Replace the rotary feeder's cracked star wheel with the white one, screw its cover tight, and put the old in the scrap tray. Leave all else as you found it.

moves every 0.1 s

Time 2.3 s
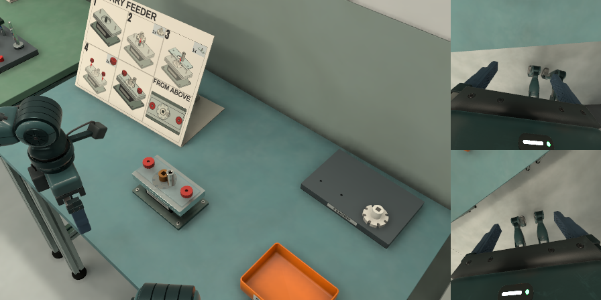C547 R485665292500600500554500416110e475642226 L427673372499600500552501415110e354627356

hold
B503500503
B511500512
B522501525
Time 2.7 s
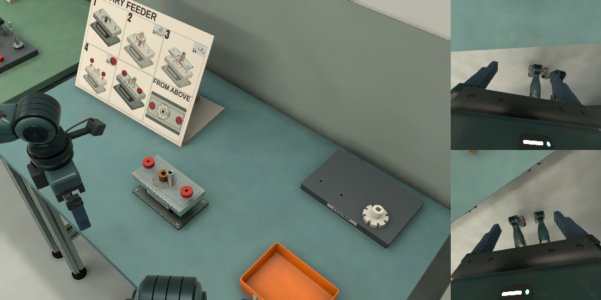C547 R486664296500600500556500417110e477642228 L426673375499600500554501416110e354627357

B533501537
B542502547
B551502557
B557503564
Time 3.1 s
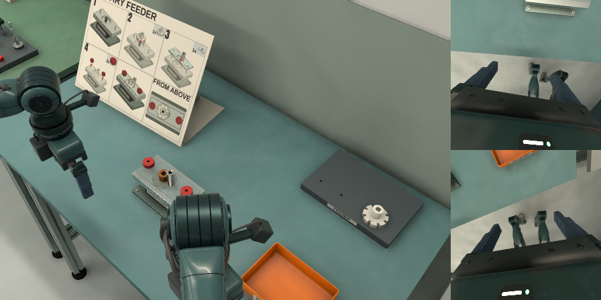C547 R493665325500600500568500426110e492642253 L421673393499600500567501425110e353627364

B562504569
B564505573
B565505574
B566505575
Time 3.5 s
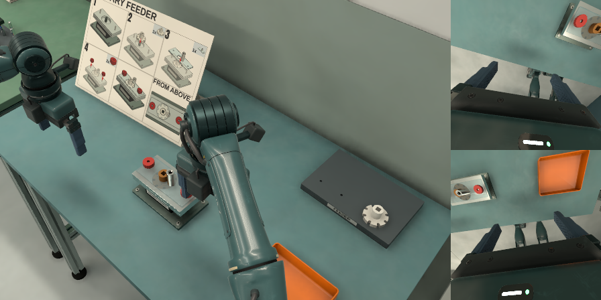C547 R494665361500600500581500441110e509642296 L410673415499600500580501440110e349627374

B563504571
B560504567
B552503559
B545503551
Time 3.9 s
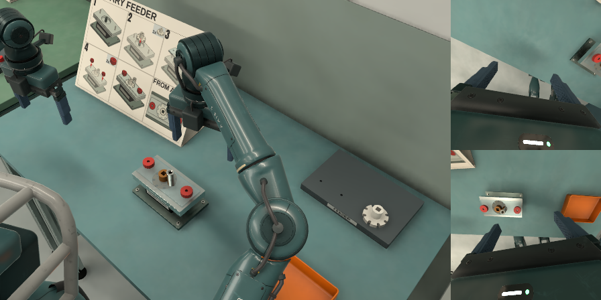C547 R488665400500600500591500458110e516642338 L395674435499600499590501457110e343627382

B537502543
B527501531
B516500519
hold
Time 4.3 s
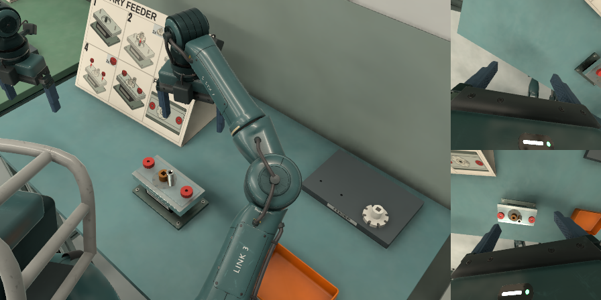C547 R482665418500600500595500468110e516642359 L386674443499600499594501467110e340627385

hold
R500500499500500500460 B500500500
R499504497500502500460 L497501502
R498511494500504500460e510500495 L492503506
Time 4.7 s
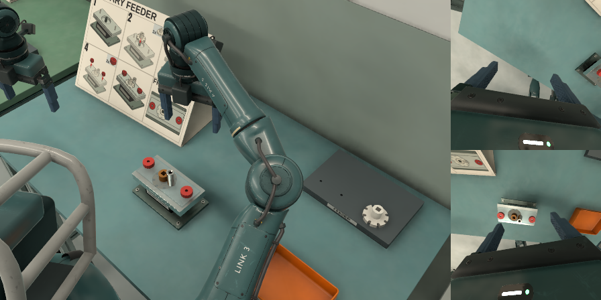C547 R481666417500600500594500466092e517642360 L385674444499600499594501467110e340627385

R496520485500508500460e517497488 L485504510
R493528478500512500460e521495483 L479505513
R492535475500515500461e521494482 L476507515
R492539474500516500500e520498484 L476507514
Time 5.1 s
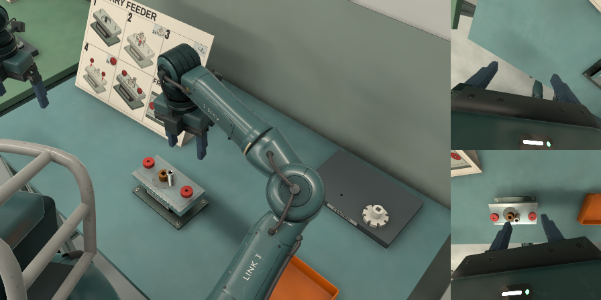C547 R479679407501600500586500449056e525640353 L376676450499600499594500467110e337630386

R494538477500514501500e517505490 L482505511
R495532484499510501500e512508495 L489503507
R498522492
R499513497
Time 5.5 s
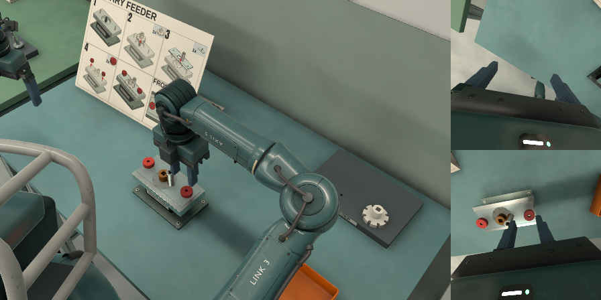C547 R477691401500600500579500439040e530642350 L372677452499600499594501467110e336632387

R500507499500500500500 L500500500
R500504500
R500502500
hold
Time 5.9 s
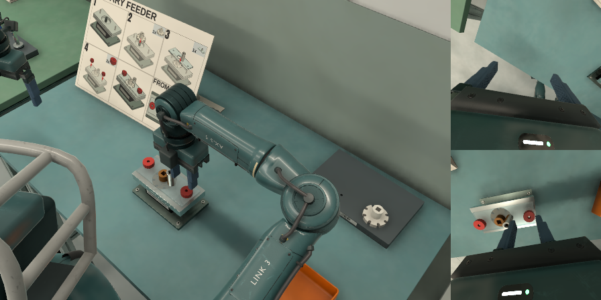C547 R477693401500600500579500439040e531643351 L372677452499600499594501467110e336632387

hold
R501504499500503500496
R502509497500507500500
R503514496500510500500
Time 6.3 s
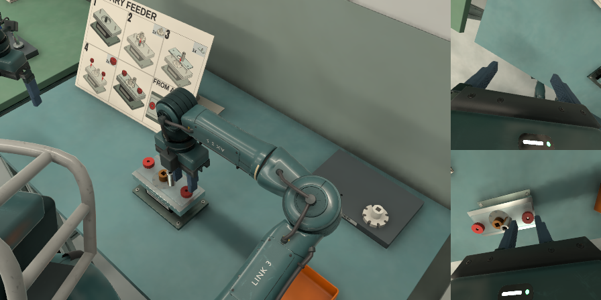C547 R477696400500600500575500434036e532644350 L372677452499600499594501467110e336632387

R502517497500513500500
R501517498500513500500
R501514499500514500500
R501508499500528500500
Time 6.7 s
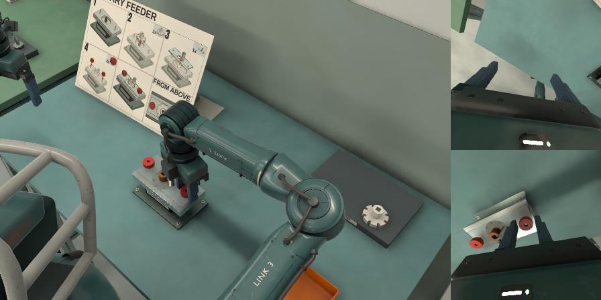C547 R478703399500600500558500418036e533646350 L372677452499600499594501467110e336632387

R500503500500545500500e498490496
R500500500500553500500
R499499500500555500500
R500500500500555500500e495487495
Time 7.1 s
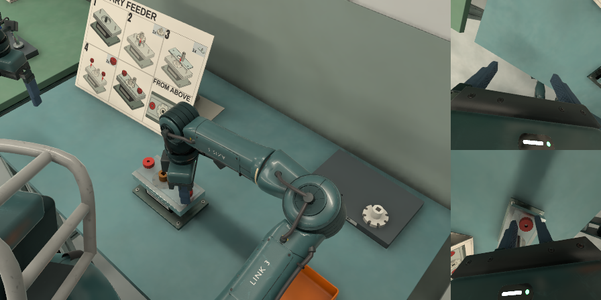C547 R477703398500600500483500402036e532642349 L372677452499600499594501467110e336632387

R500500500500555500500
R500499500500555500500
R500499500500555500500e493485495
R500500500500554500500
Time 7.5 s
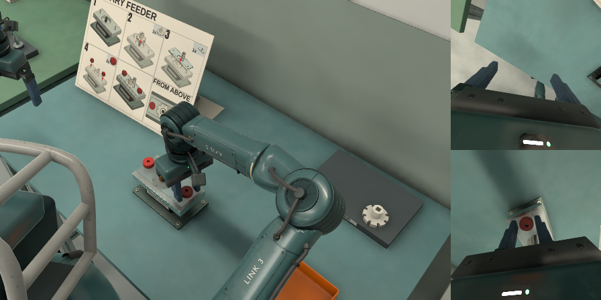C547 R477703398500600500416500446036e529636346 L372677452499600499594501467110e336632387

R500500500500555499500
R500500500500555499500
R500500500500551500500e490485494
R500500500500532500500
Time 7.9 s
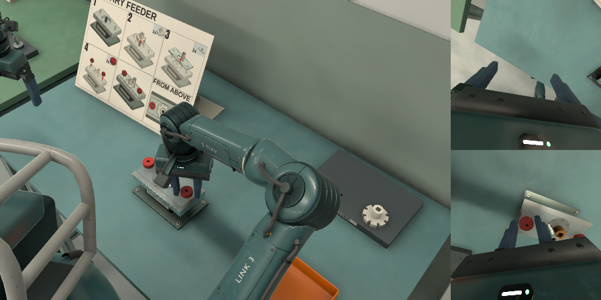C547 R476703398500600500402500520036e525630344 L372677452499600499594501467110e336632387

hold
hold
R500500500501500500481
hold
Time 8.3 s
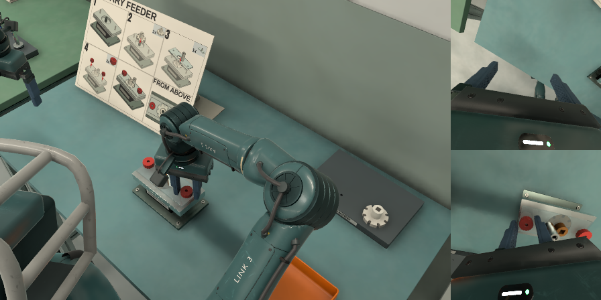C547 R476703399500600500403500524031e524629344 L372677452499600499594501467110e336632387

hold
hold
hold
hold
R501500500499478500500
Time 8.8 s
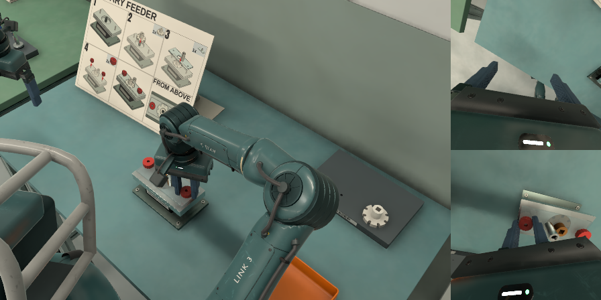C547 R475703399500600501403500524027e524628344 L372677452499600499594501467110e336632387

R500500500499456500500
R501500500500448500500
R501500500500449500500
R501500500500449500500e506511504
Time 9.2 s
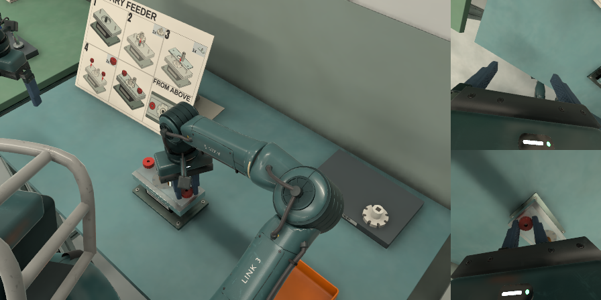C547 R476703398500600500411500455027e529635346 L372677452499600499594501467110e336632387

R501500500500449500500
R501500500500449500500
R501500500500448500500
R501500500500448500500e505511503
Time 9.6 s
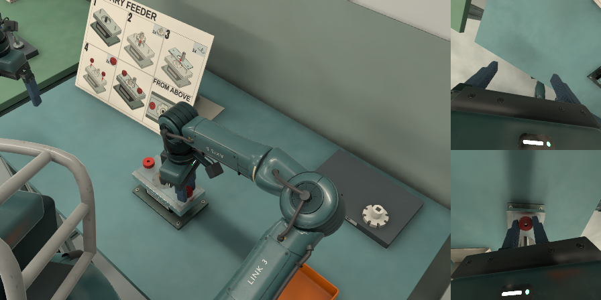C547 R477703398500600500468500405027e531640348 L372677452499600499594501467110e336632387

R501500500500449500500
R501500500500449500500
R501500500500449500500e504510503
R501500501500448500500
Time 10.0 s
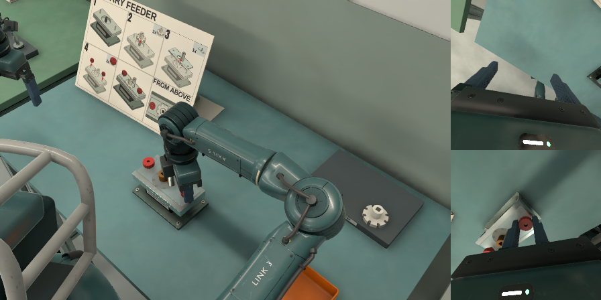C547 R477703399500600500543500410027e533645350 L372677452499600499594501467110e336632387

R501500501500448500500
R501500501500449500500e503508502
R501500501500449500500
R501500501500449500500
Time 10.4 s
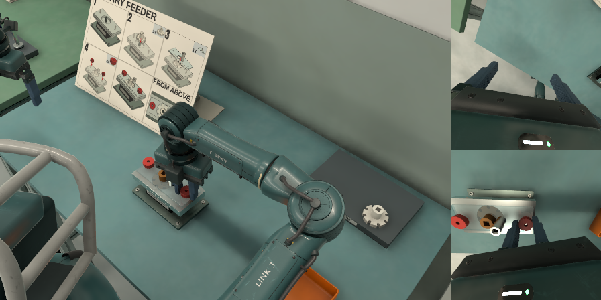C547 R478703399500600500590500457027e534649351 L372677452499600499594501467110e336632387

R501500501500449500500
R501500501500448500500e502508502
R501500501500452500514
R501500501500471500507
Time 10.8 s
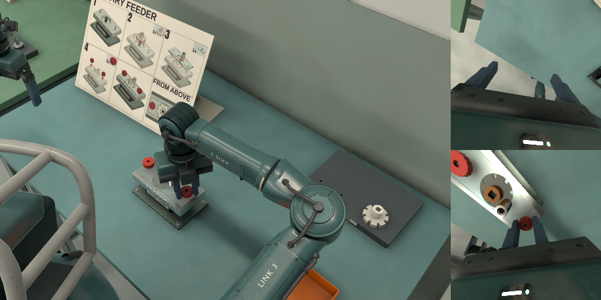C547 R477703400500600500592500540029e535653352 L372677452499600499594501467110e336632387

R500500501499489500500
R499500500
R499500500500504500500
R500500500500523500500
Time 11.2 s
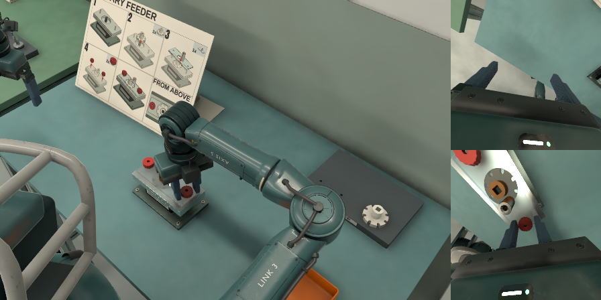C547 R477703401500600499589500546034e535654353 L372677452499600499594501467110e336632387

R500500500500543500500
R499500500500552500500e499489496
R499500499500554500500
R500500499501554500500
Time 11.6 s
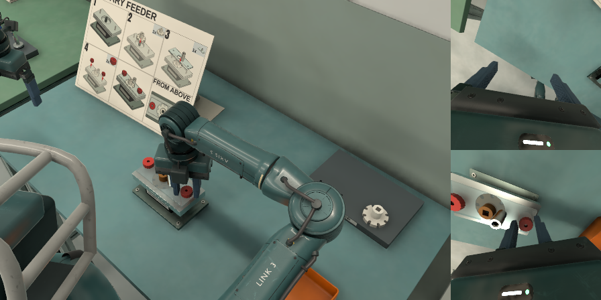C547 R477703400500600499597500477034e534650351 L372677452499600499594501467110e336632387

R500500500500554500500e498489496
R500500500500553500500
R500500500500554500500
R500500500500554500500e497489496
